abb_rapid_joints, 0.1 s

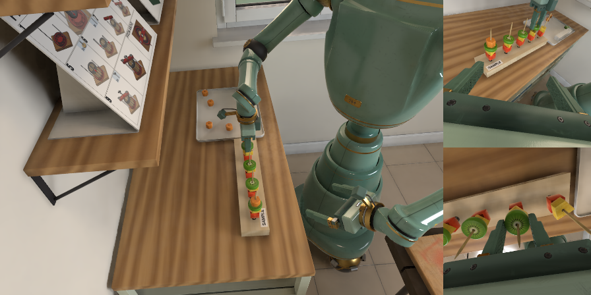R joints 39 32 -51 94 86 -116 122, 437 -198 889, -1 0 -100, -62 -79 0, 40. L joints 32 33 -28 76 128 -89 -55, 486 162 972, 5 -89 -45, -100 -5 0, 110. Torso joints 429. Camera 986 400 1719, -41 -56 -72, -77 64 -6
T_ROB_R: MoveAbsJ [39.1,31.8,-51.4,94.1,85.7,-116.2,121.5], vmax, fine, tool0;
T_ROB_R: g_MoveTo 39.7;
T_ROB_L: MoveAbsJ [32.0,33.2,-28.2,76.0,128.4,-88.9,-55.2], vmax, fine, tool0;
T_ROB_L: g_MoveTo 110.0;
Set_torso [429.1];

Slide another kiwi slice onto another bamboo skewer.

T_ROB_R: MoveAbsJ [38.3,31.2,-50.9,93.3,84.4,-115.5,120.5], vmax, fine, tool0;
T_ROB_R: g_MoveTo 39.3;
